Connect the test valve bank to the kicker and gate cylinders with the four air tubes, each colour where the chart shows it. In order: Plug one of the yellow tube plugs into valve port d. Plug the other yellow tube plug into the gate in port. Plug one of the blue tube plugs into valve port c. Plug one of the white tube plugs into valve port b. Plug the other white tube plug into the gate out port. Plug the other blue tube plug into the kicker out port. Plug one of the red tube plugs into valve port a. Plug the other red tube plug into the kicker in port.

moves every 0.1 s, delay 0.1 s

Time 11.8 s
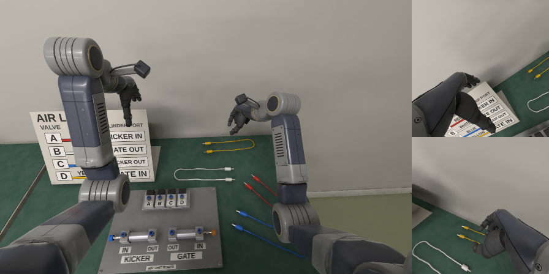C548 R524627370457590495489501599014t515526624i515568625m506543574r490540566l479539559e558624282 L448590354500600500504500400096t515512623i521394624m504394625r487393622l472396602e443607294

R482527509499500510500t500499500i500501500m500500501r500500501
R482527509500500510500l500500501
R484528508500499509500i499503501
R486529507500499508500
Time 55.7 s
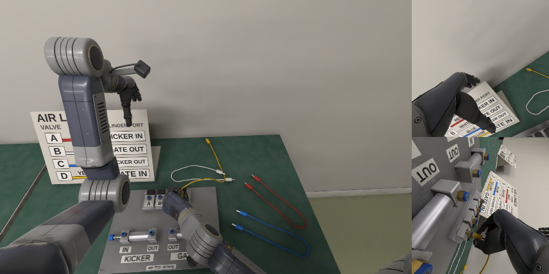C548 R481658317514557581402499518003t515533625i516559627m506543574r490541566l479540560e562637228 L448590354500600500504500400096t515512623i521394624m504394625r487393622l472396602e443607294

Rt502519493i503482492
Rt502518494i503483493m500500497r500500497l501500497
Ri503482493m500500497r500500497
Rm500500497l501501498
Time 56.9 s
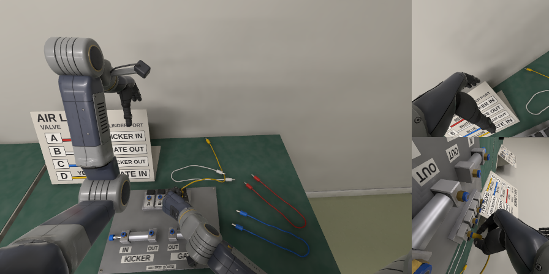C548 R481658317514557581402499518001t515535624i516558626m507544564r491541557l479541552e562637228 L448590354500600500504500400096t515512623i521394624m504394625r487393622l472396602e443607294

R501497499t501513496i502485495l500501499
Rt501515495i503483493r499502499
R500497499t501517494i503481492
R500496499
hold
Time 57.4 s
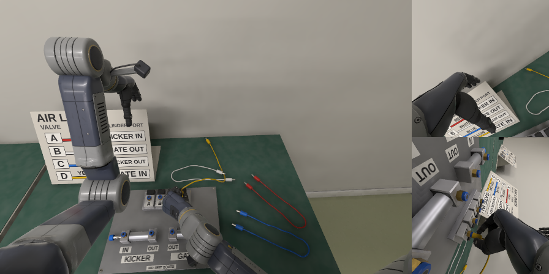C548 R481658317514558580402499518002t516534624i516557626m507545563r490543556l478542551e562637228 L448590354500600500504500400096t515512623i521394624m504394625r487393622l472396602e443607294

Ri503482493
R501496499
hold
R500496499
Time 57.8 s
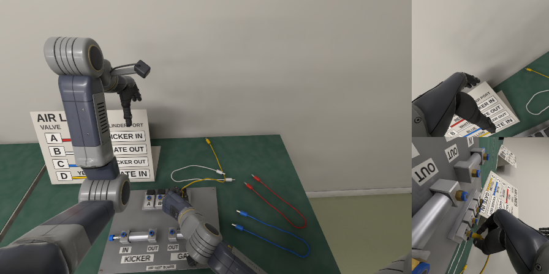C548 R481657317514558580402499518002t516535624i516557626m507545563r490543556l478542551e562637228 L448590354500600500504500400096t515512623i521394624m504394625r487393622l472396602e443607294

hold
hold
R501499498t499513496i503487495
R501500499t500504499i501495499
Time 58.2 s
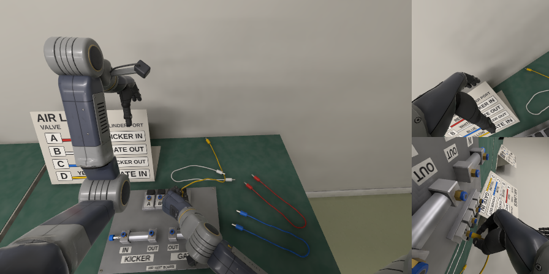C548 R480657317514558581402499518002t517534624i516557626m507545563r490543556l478542551e561637228 L448590354500600500504500400096t515512623i521394624m504394625r487393622l472396602e443607294

Rt500499500i500501500
R501499497t500498500i499502500
R499497490t500497500i499503500
R498495483t499496500i499504500
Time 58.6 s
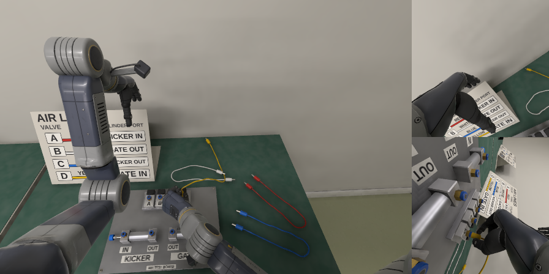C548 R481656317514557581402499518005t517532624i516560626m507545563r490543556l478542551e562637227 L448590354500600500504500400096t515512623i521394624m504394625r487393622l472396602e443607294

R498493482t499494500i499508500m500499505r500498504l501498502
R498491485499501501500m500499504r500499504l500499503
R498488489499504504500t499497500m500499507r500498507l501498506
R498486491499506507500t499499500m500500504r500500504l500499504
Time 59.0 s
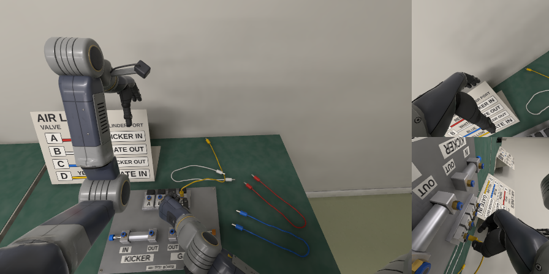C548 R479653310514558580402498519014t516527625i515567626m507544567r490542559l478541553e563636226 L448590354500600500504500400096t515512623i521394624m504394625r487393622l472396602e443607294

R499484494499507508500m499501504r500500503
R499482495499508508500t499500500m499500502r500500502l500500502
R500479496499508509500i500499499m500500502r500500502
R500480497499507508500m500500502r500500502
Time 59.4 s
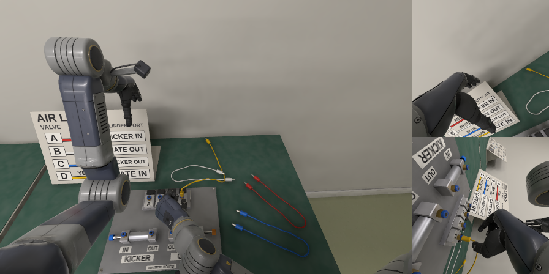C548 R479646308516561578406486530015t515526625i515568626m506544571r490541564l478539558e563637228 L448591354500600500504500400096t515512623i521394624m504394625r487393622l472396602e443607294

R500487498499505505500m500500502l501500501
Rm500500502r500499501
Rl500500501
Rr500499501
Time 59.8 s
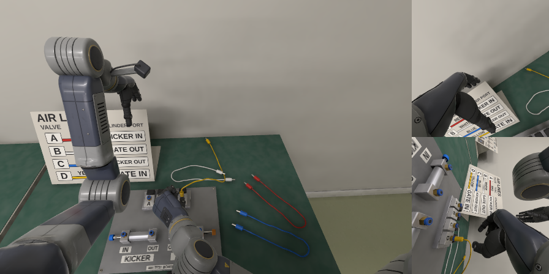C548 R479641307516563576409481536014t515526625i515567625m506544574r490540566l479539559e562637230 L448590354500600500504500400096t515512623i521394624m504394625r487393622l472396602e443607294

R501499500
R502497501500502502500
R504495504499505505500
R507492507499508509500
R509490510499510511500
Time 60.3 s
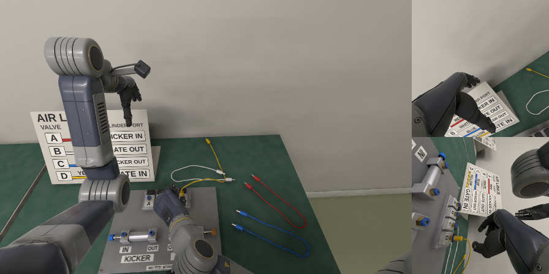C548 R480640309517565574412476540014t515526625i515567625m506544574r490540566l478539559e562637230 L448590354500600500504500400096t515512623i521394624m504394625r487393622l472396602e443607294

R509491511498511512500
R509491512498511512500
R509491512498511512500
R509491513498511512500
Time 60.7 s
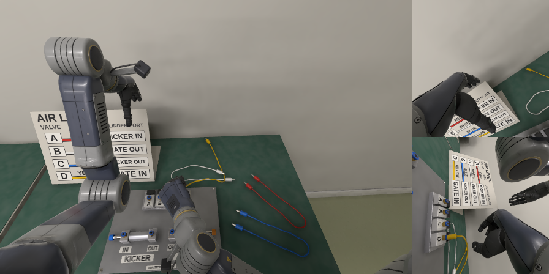C548 R483636314516570570425463555014t515526625i515567625m506544574r490540566l478539559e560637232 L448590354500600500504500400096t515512623i521394624m504394625r487393622l472396602e443607294

R509492513499511512500
R508493513499511512500
R508495514498511512500
R508495515498511512500
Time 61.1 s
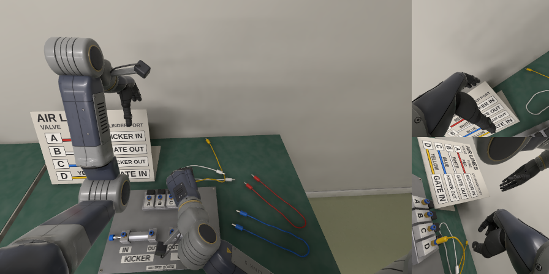C548 R487633320514574565443452567014t515526625i515567625m506544574r490540566l478539559e559638236 L448590354500600500504500400096t515512623i521394624m504394625r487393622l472396602e443607294

R508496515498511512500
R508496515499511512500
R508497515499511512500
R508498515498510512500
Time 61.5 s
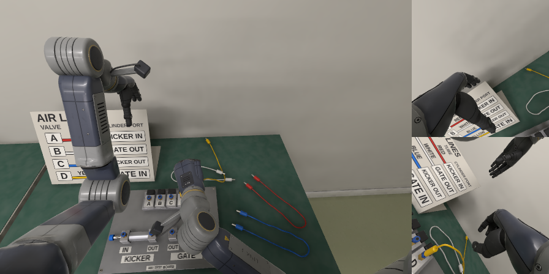C548 R490632327511578561465445576014t515526625i515567625m506544574r490540566l478539559e557638240 L448590354500600500504500400096t515512623i521394624m504394625r487393622l472396602e443607294

R508499516498510512500
R507500517499511512500
R507501517498511512500
R507501518498511512500
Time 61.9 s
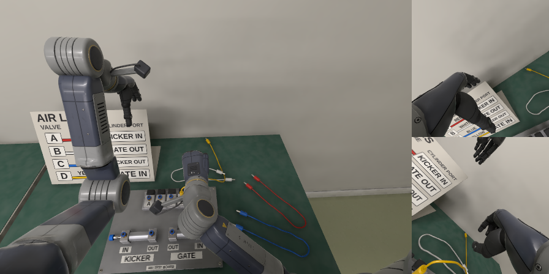C548 R493632335506581558488443581014t515526625i515567625m506544574r490540566l478539559e555638246 L448590354500600500504500400096t515512623i521394624m504394625r487393622l472396602e443607294

R508502520498511512500
R508503520498511512500
R508503520498511512500
R507503521499511512500
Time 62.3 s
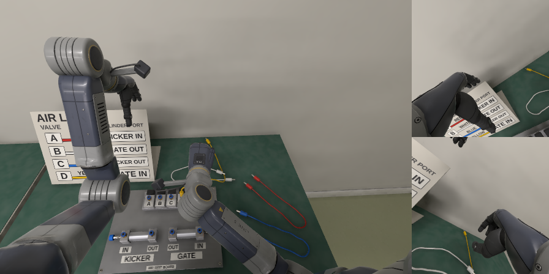C548 R496634344500584555512446583014t515526625i515567625m506544574r490540566l478539559e553637252 L448590354500600500504500400096t515512623i521394624m504394625r487393622l472396602e443607294

R507505522499511512500
R507506522498511512500
R507506522498511512500
R507506522499511512500
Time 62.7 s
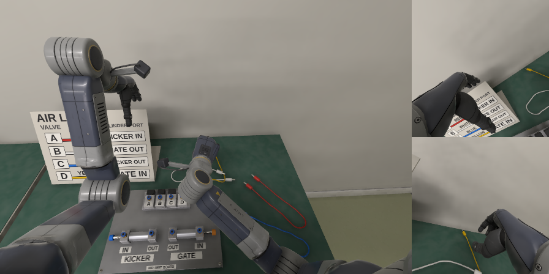C548 R499636354493585553536453580014t515526625i515567625m506544574r490540566l478539559e550635259 L448590354500600500504500400096t515512623i521394624m504394625r487393622l472396602e443607294

R507507523499511512500
R506508523498510512500
R506508523498510512500
R506508523498511513500
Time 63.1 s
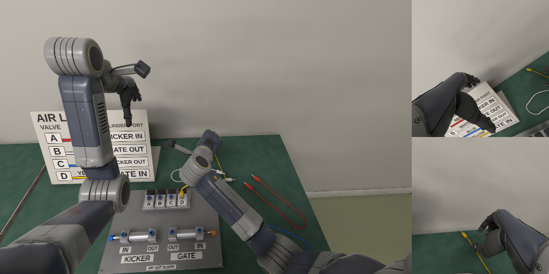C548 R502640364486584552556463574014t515526625i515567625m506544574r490540566l478539559e547632266 L448590354500600500504500400096t515512623i521394624m504394625r487393622l472396602e443607294

R506509523498511513500
R506510522499511512500
R506511521499511512500
R506512521498510511500
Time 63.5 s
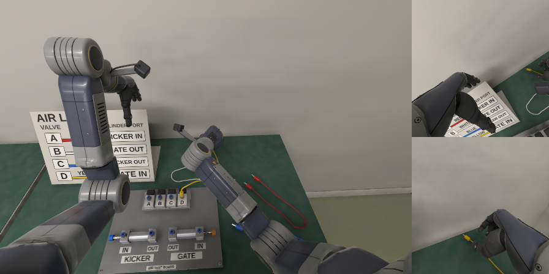C548 R504644374479582553574477564014t515526625i515567625m506544574r490540566l478539559e544629272 L448590354500600500504500400096t515512623i521394624m504394625r487393622l472396602e443607294

R505515521498509510500
R504519520499508509500
R504524519499507507500
R505528519499506507500
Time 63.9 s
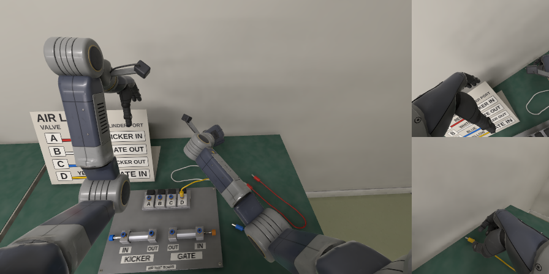C548 R506652384475580554584490553014t515526625i515567625m506544574r490540566l478539559e540625278 L448590354500600500504500400096t515512623i521394624m504394625r487393622l472396602e443607294

R504529517499505506500
R503526515499504505500
R502519511500504504500
R502513506500503503500
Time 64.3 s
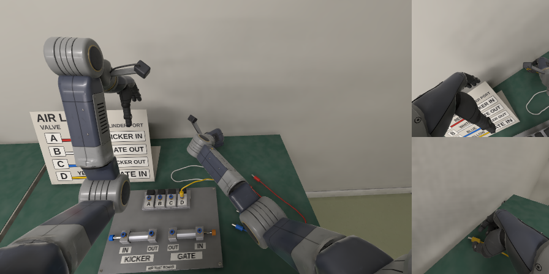C548 R507664392472579555588499547014t515526625i515567625m506544574r490540566l478539559e537620284 L448590354500600500504500400096t515512623i521394624m504394625r487393622l472396602e443607294

R501506502
R501501500
hold
hold
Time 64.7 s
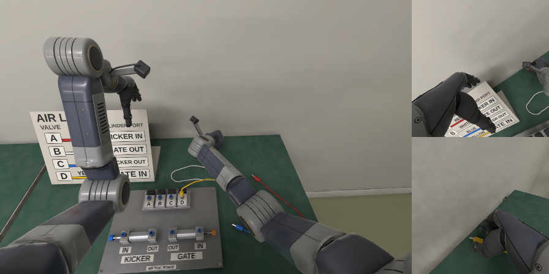C548 R507667393471578556589500545014t515526625i515567625m506544574r490540566l478539559e537619285 L448590354500600500504500400096t515512623i521394624m504394625r487393622l472396602e443607294

hold
hold
hold
R501498498
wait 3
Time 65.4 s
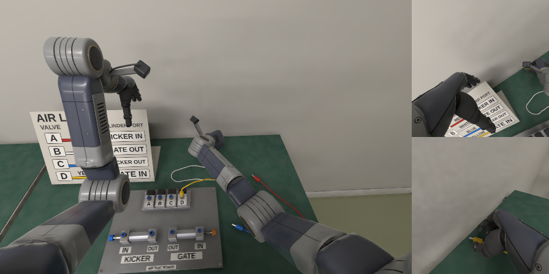C548 R507667393471578556589500545014t515526625i515567625m506544574r490540566l478539559e537619285 L448590354500600500504500400096t515512623i521394624m504394625r487393622l472396602e443607294

R500501499
R500503499
R500504499
R500504498
R500504498
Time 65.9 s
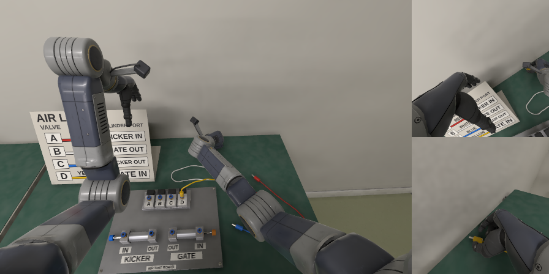C548 R507669393472578556589500545014t515526625i515567625m506544574r490540566l478539559e537619285 L448590354500600500504500400096t515512623i521394624m504394625r487393622l472396602e443607294

R501505499
R501505499
R501504499
R500503499
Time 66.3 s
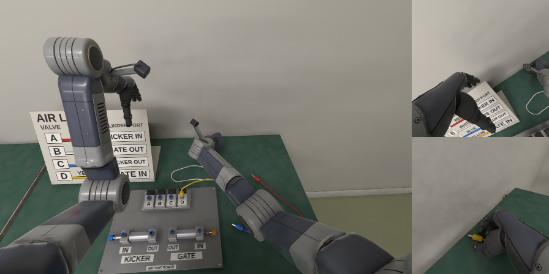C548 R507671393471578556589500546014t515526625i515567625m506544574r490540566l478539559e536618285 L448590354500600500504500400096t515512623i521394624m504394625r487393622l472396602e443607294

R501502499
R501501499
R501501499
hold
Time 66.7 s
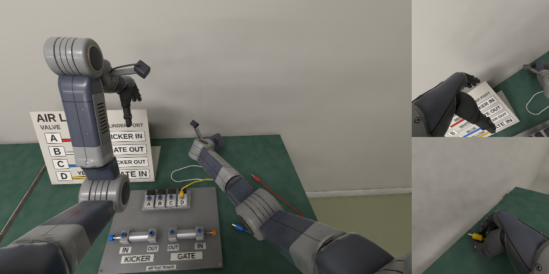C548 R507672393471578556589500545014t515526625i515567625m506544574r490540566l478539559e536618286 L448590354500600500504500400096t515512623i521394624m504394625r487393622l472396602e443607294

R501501498
hold
R501501498
hold
R501501499
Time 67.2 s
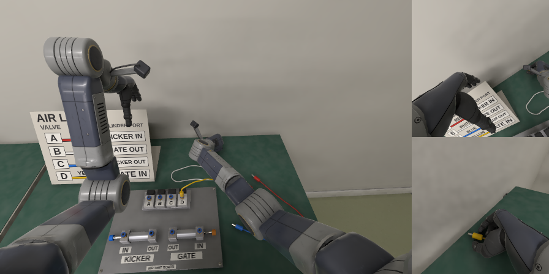C548 R507673393471578556589500546014t516526624i515567625m506544574r490540566l478539559e536618286 L448590354500600500504500400096t515512623i521394624m504394625r487393622l472396602e443607294

R501502499
R501499499
Rt498500500
hold
hold
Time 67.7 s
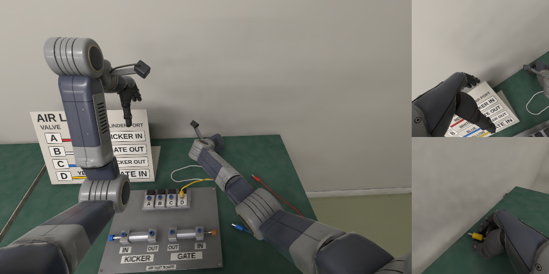C548 R507673393471578556589500546014t515526624i515567625m506544574r490540566l478539559e536618286 L448590354500600500504500400096t515512623i521394624m504394625r487393622l472396602e443607294

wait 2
Rt499505500i500496501
Rt500505500i500496500
Rt500506500i501495500
Rt500506500i501494500
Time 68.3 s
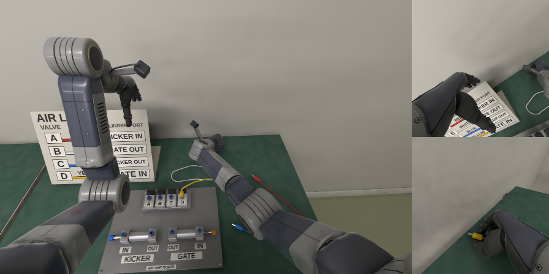C548 R507673393471578556589500546008t516530625i515563625m506544574r490540566l478539559e536618286 L448590354500600500504500400096t515512623i521394624m504394625r487393622l472396602e443607294

Rt499505500
Rt499505500i500495500
Rt499506500
Rt499505498i500495498
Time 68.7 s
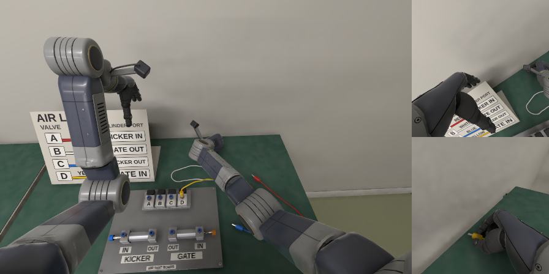C548 R507673393471578556589500546003t516534625i516560626m506544574r490540566l478539559e536618286 L448590354500600500504500400096t515512623i521394624m504394625r487393622l472396602e443607294

Rt500509497i501491497m500500497r500500497l501500498
Rt500508497
R501500499t500505498i501495498m500500497r500500497l501500497
Rm500500497r500500497
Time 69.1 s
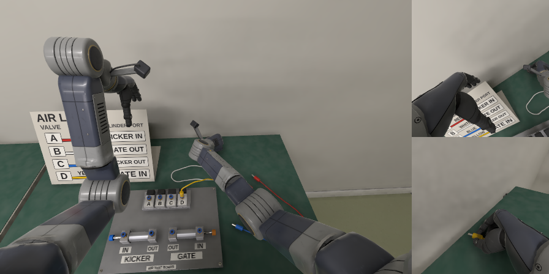C548 R507673393471578556589500545002t516535625i516559626m506544571r490540563l479539557e536618286 L448590354500600500504500400096t515512623i521394624m504394625r487393622l472396602e443607294

Ri501496499m500500497l500500498
Rt499505499r500501498l500501498
hold
hold
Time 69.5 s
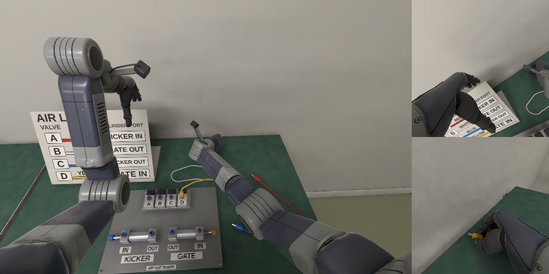C548 R507673393471578556589500546002t516535625i516559626m507544568r490541561l479540555e536618286 L448590354500600500504500400096t515512623i521394624m504394625r487393622l472396602e443607294

hold
Rt499506498i501494498m500500499r500501499
Ri501493498l500500499
Rt499507498i501492498m500500498r500501498
Ri500493498m500500498l500500499
Rm500500498
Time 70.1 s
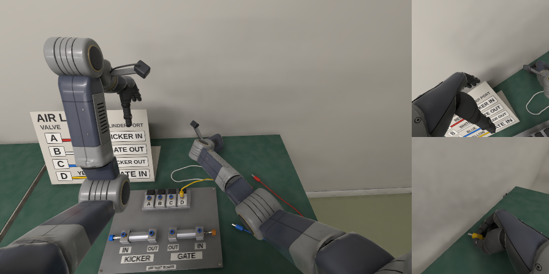C548 R507673393471578556589500545002t516535625i516558626m507544567r490542559l479541554e536618286 L448590354500600500504500400096t515512623i521394624m504394625r487393622l472396602e443607294

Rt499509497i501492497m500500498r500501498l500501499
Rm500501498l500501498
Rm500501498r500501498
R501500498i501491497
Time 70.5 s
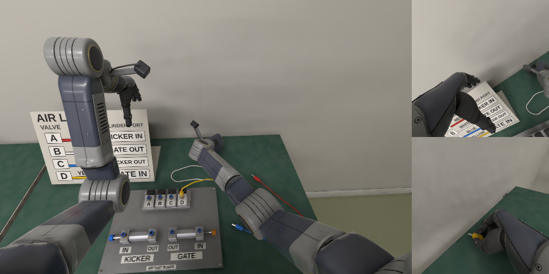C548 R507673393471578556589500546002t516535624i516558625m507545564r490543557l478542552e536618286 L448590354500600500504500400096t515512623i521394624m504394625r487393622l472396602e443607294

Rm500500499
hold
hold
R501498498
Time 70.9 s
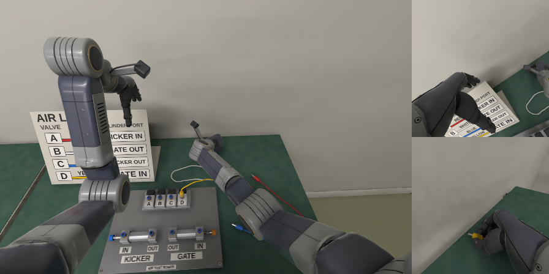C548 R507673393471578556589500546002t516535624i516558625m507545563r490543557l478542551e536618286 L448590354500600500504500400096t515512623i521394624m504394625r487393622l472396602e443607294

R501495498t499507498i501493498
R502489497t499505498i501494498m500500501
R502483495t500504499i501495499m500499502r500499502l501499501
R504478490501497497500m500499503l501499502
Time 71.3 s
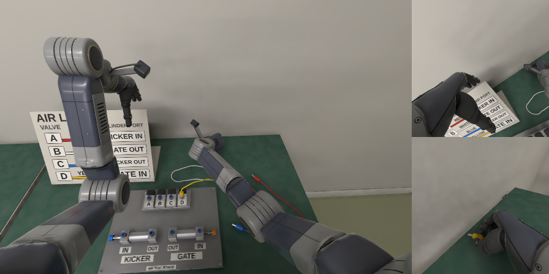C548 R507669392472578556589500545002t515534624i516559626m507545564r490543557l478541552e537620284 L448590354500600500504500400096t515512623i521394624m504394625r487393622l472396602e443607294

R505474486501494494500i501496499m500499503r500499503
R506474483501492491500t501505499l500500502
R506475481502489489500
R506477479502488488500
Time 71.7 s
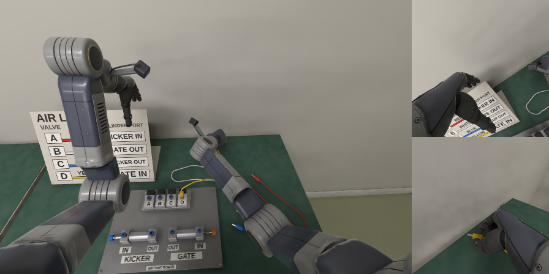C548 R510658385475581554582488556002t515535624i516559626m507544567r490542560l479541554e543627276 L448590354500600500504500400096t515512623i521394624m504394625r487393622l472396602e443607294

R507478477502488487500
R506480475502488487500
R506481474502488487500i500494498
R506483474502488487500
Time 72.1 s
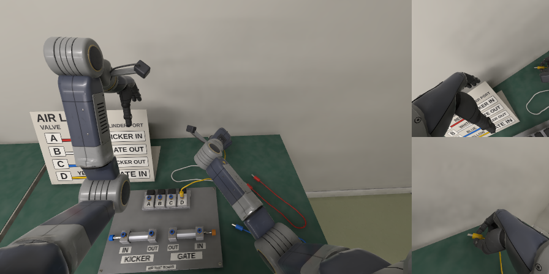C548 R513650375481584552567472569002t515535624i516559626m507544567r490542560l479541554e549632266 L448590354500600500504500400096t515512623i521394624m504394625r487393622l472396602e443607294

R507485474502488488500
R506488474502488488500t501505499
R504490473502489487500
R504493473502489487500
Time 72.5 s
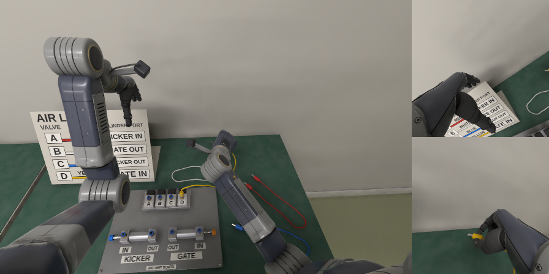C548 R515644364489585551547459578002t516534625i516558625m507544567r490542560l479541554e553636255 L448590354500600500504500400096t515512623i521394624m504394625r487393622l472396602e443607294

R502496474502488488500i501496499
R502497474501488488500
R501497473501488487500
R500498472502488487500
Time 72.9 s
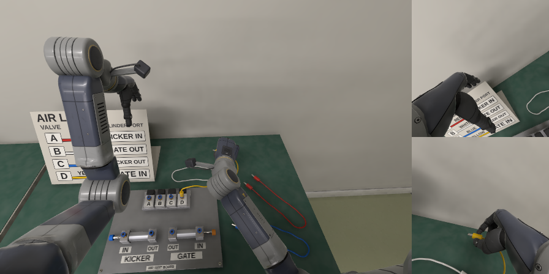C548 R516643352496586551523451584002t516534625i516559626m507544567r490542560l479541554e556638242 L448590354500600500504500400096t515512623i521394624m504394625r487393622l472396602e443607294

R499499471502488488500m500500501
R498498471502488488500
R498498471502488487500
R497498471502488487500
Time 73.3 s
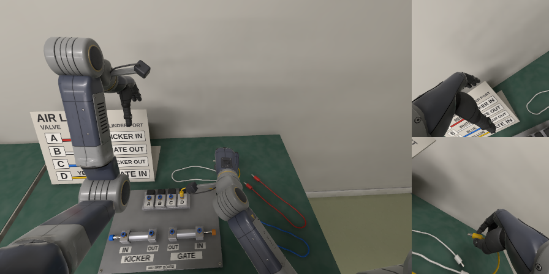C548 R515642340503584554497446584002t516534625i516559626m507544568r490542560l479541554e558637228 L448590354500600500504500400096t515512623i521394624m504394625r487393622l472396602e443607294

R497499472501489488500
R496499472501489488500
R496499471502488487500
R495499471502488487500
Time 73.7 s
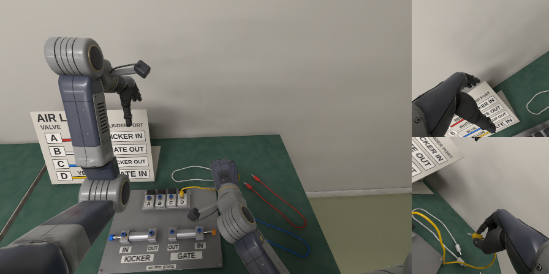C548 R514641328509582557472447580002t516534625i516559626m507544568r490542560l479541554e561634216 L448590354500600500504500400096t515512623i521394624m504394625r487393622l472396602e443607294

R495499472502488488500
R494500473501488488500
R494500473501488487500
R494500474502488488500
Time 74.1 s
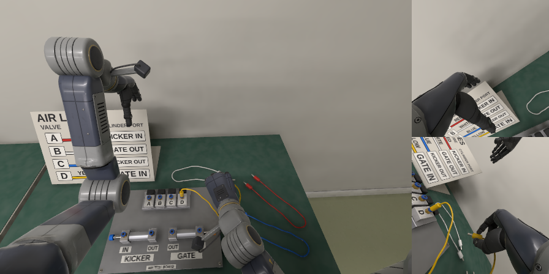C548 R511641316514578561448453572002t516534625i516559626m507544568r490542560l479541554e566630207 L448590354500600500504500400096t515512623i521394624m504394625r487393622l472396602e443607294

R494501475502488488500
R492502474502488487500
R489502472501488487500
R487504472501489488500
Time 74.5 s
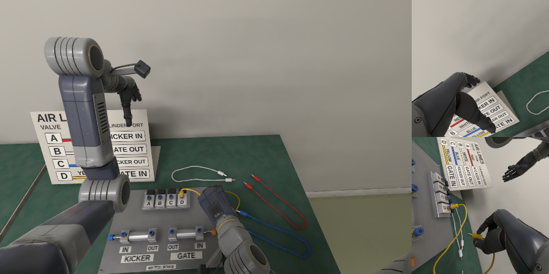C548 R507642305517574566428464559002t516534625i516559626m507544568r490542560l479541554e572626202 L448590354500600500504500400096t515512623i521394624m504394625r487393622l472396602e443607294

R486506473502489488500
R485508474502488487500
R486509475501488487500
R487510478501488488500
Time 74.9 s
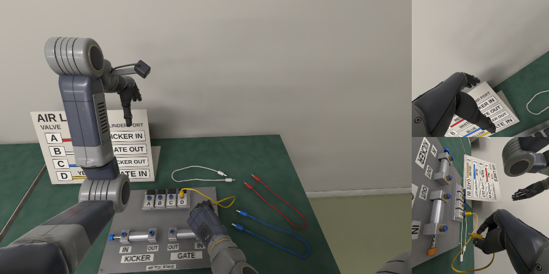C548 R501645295518569570413478545002t516534625i516559626m507544568r490542560l479541554e577624202 L448590354500600500504500400096t515512623i521394624m504394625r487393622l472396602e443607294

R488510481501488488500
R491511485501489489500
R494511489501491490500
R496511493501494493500
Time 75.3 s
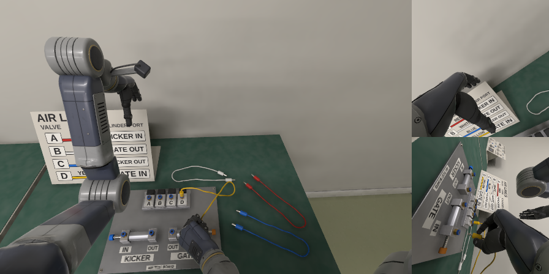C548 R497649288518564575405493529002t516534625i516559626m507544568r490542560l479541554e580625204 L448590354500600500504500400096t515512623i521394624m504394625r487393622l472396602e443607294

R497508496501495495500
R499505498
hold
hold
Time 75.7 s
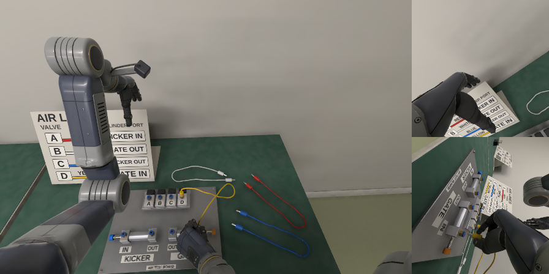C548 R496652288518563576403497525002t516534625i516559626m507544568r490542560l479541554e580625205 L448590354500600500504500400096t515512623i521394624m504394625r487393622l472396602e443607294

hold
hold
hold
R500501499502500500500
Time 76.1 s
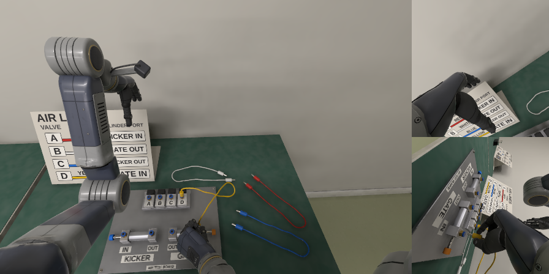C548 R496652288518563576403497525002t516534625i516559626m507544568r490542560l479541554e580625205 L448590354500600500504500400096t515512623i521394624m504394625r487393622l472396602e443607294

R501502498504500499500
R501502498504500499500
R501502499505500499500
R501503499505500499500
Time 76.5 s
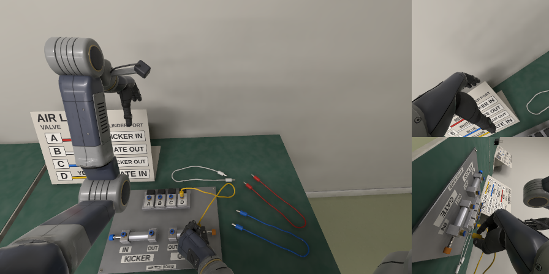C548 R497653288518558580403496525002t516534625i516559626m507544568r490542560l479541554e581624204 L448590354500600500504500400096t515512623i521394624m504394625r487393622l472396602e443607294

R500503498504500499500
hold
hold
hold
